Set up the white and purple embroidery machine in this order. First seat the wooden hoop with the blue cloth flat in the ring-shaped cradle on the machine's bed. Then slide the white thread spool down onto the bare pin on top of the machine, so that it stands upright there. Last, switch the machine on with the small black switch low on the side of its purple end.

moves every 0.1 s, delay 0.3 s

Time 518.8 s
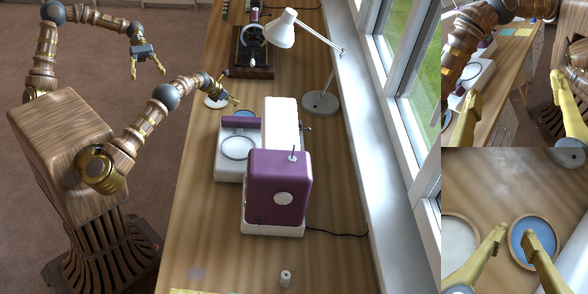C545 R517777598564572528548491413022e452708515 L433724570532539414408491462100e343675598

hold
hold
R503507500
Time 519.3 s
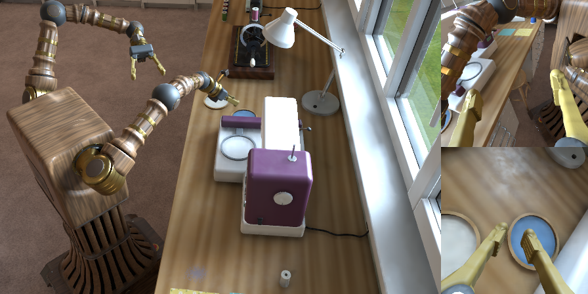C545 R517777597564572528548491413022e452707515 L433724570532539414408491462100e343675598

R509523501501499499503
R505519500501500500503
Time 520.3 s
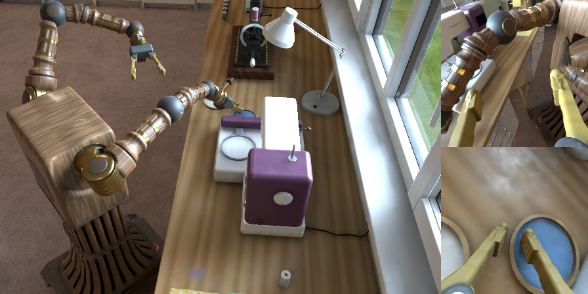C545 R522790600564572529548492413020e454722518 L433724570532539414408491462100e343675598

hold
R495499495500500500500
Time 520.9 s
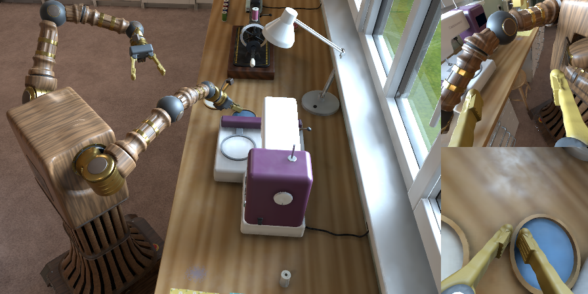C545 R522790600564571529549491413008e454722518 L433724570532539414408491462100e343675598

hold
hold
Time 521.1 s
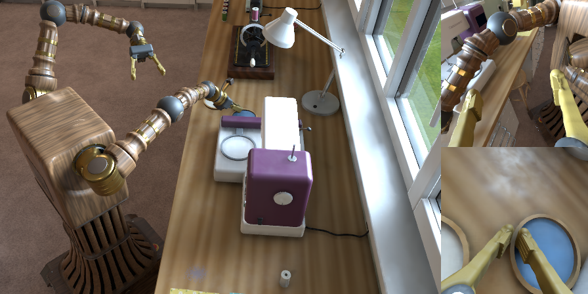C545 R522790600564571529548491413005e454722518 L433724570532539414408491462100e343675598

hold
R494487497
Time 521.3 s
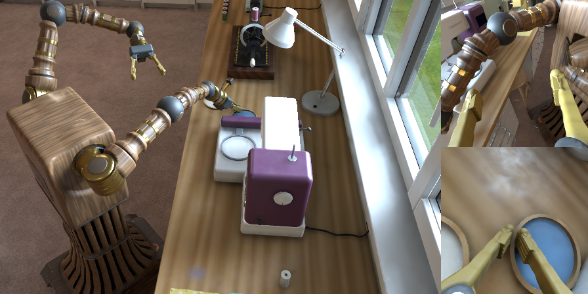C545 R522790600564571529548491413004e454723518 L433724570532539414408491462100e343675598

R495474500
R495455501
R495443499
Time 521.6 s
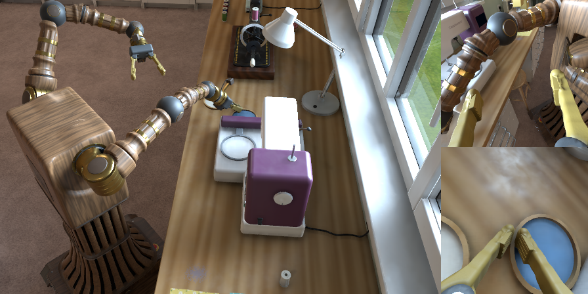C545 R522790600564571529548491413004e454723518 L433724570532539414408491462100e343675598

R495434496
R494433494
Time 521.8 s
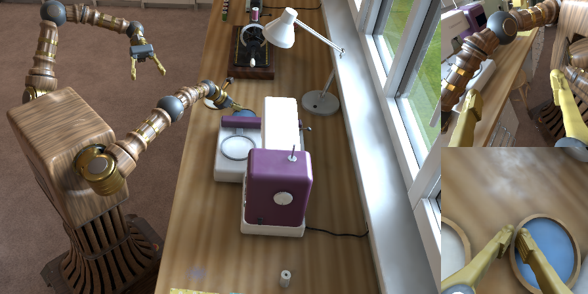C545 R522788601564571528548491413004e454722518 L433724570532539414408491462100e343675598

R493442488
R492456481
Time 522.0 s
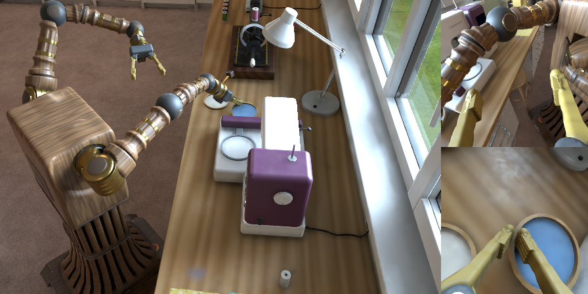C545 R522780602564571529548491413004e453718518 L433724570532539414408491462100e343675598

R491467475501499500500
R490475468e509472479
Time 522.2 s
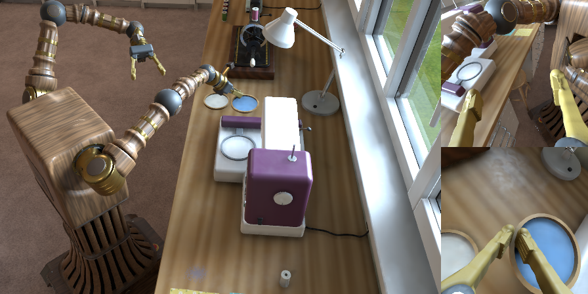C545 R522772602564571529548491413004e453713516 L433724570532539414408491462100e343675598

R487484458
R485492448501500500500
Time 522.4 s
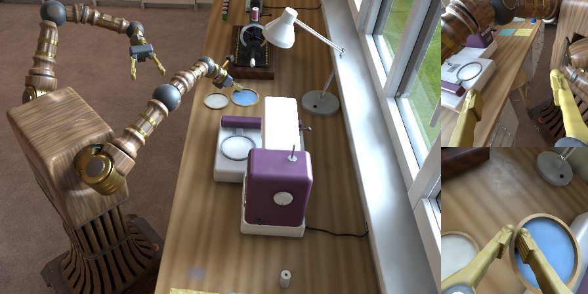C545 R522761600564571529549492413004e453706514 L433724570532539414408491462100e343675598

R483497438501499501500
R482500432
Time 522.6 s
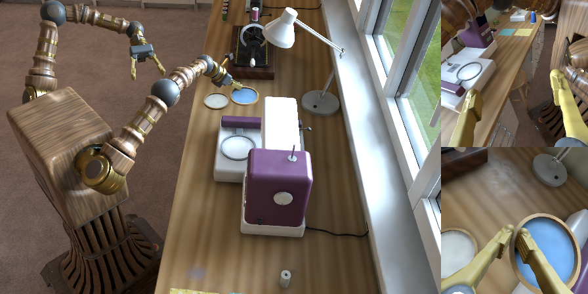C545 R521757597564571529549492413004e453698510 L433724570532539414408491462100e343675598

R481502428501499501500e492466467
R480503427501500501500
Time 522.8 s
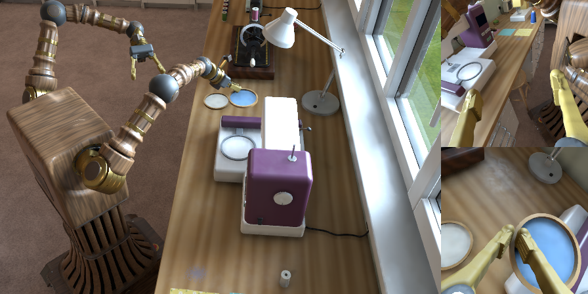C545 R519755589564571530549493413004e452689504 L433724570531539414408491462100e343675598

R479503427501500501500
R479503427e484477475
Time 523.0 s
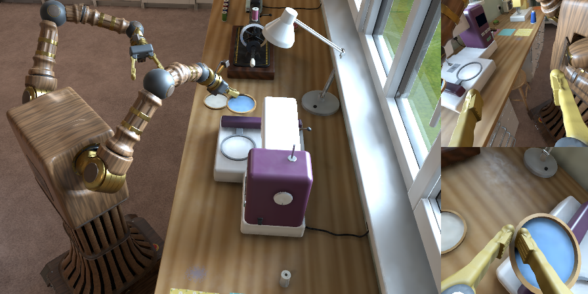C545 R516755578563571532550494414004e450680497 L433724570531539414408491462100e343675598

R480504426500500502500
R482505429
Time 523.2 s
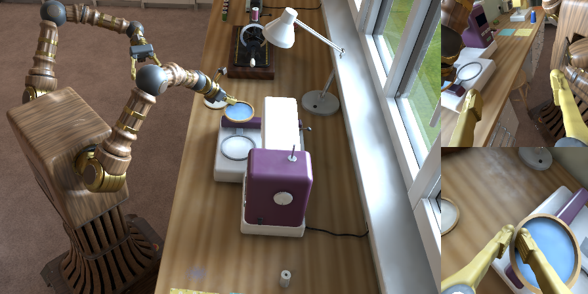C545 R513755567563570533550495414004e445672491 L433724570531539414408491462100e343675598

R487514441501500502500
R492523456501500501500
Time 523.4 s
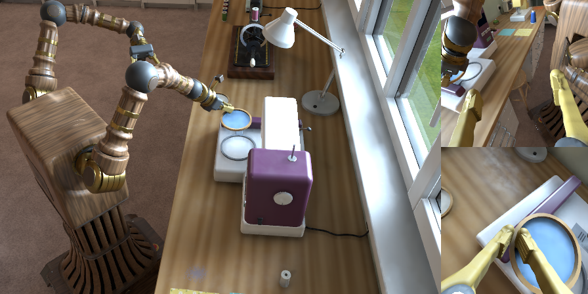C545 R510755555563570533551495414004e439667486 L433724570531539414408491463100e343675598

R497530475
R500529489
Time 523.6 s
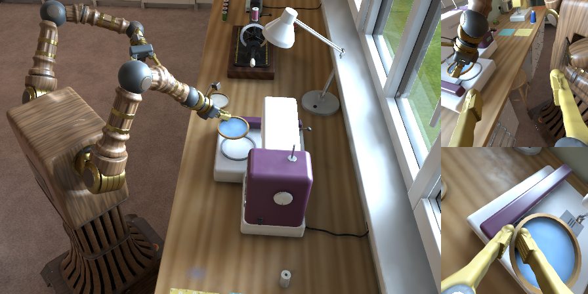C545 R507755544562571534551496414004e438663479 L433724570531539414408491462100e343675598

R501520497
R500511498
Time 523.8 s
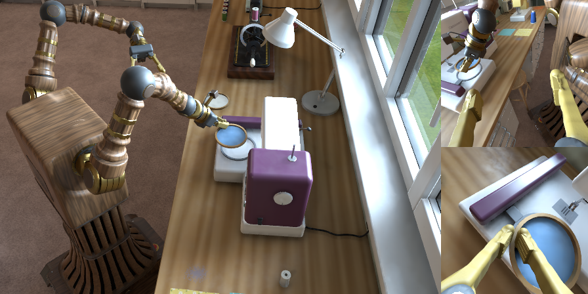C545 R506757538562571534551497414004e443662471 L433724570532539414408491462100e343675598

hold
hold
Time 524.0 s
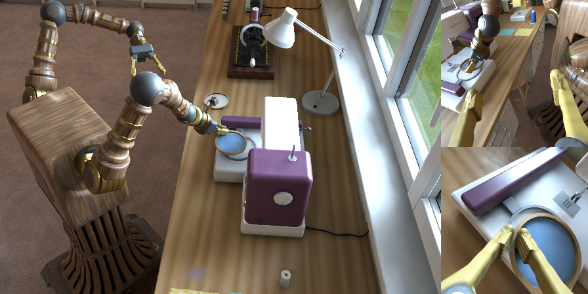C545 R505763534561571534551497414004e449665469 L433724570532539414408491462100e343675598

hold
R506500503
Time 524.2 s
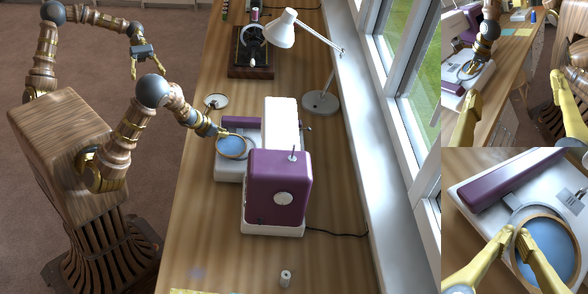C545 R506766534561571534551497414004e451666469 L433724570532539414408491462100e343675598

R512500506501500501500
R517500509
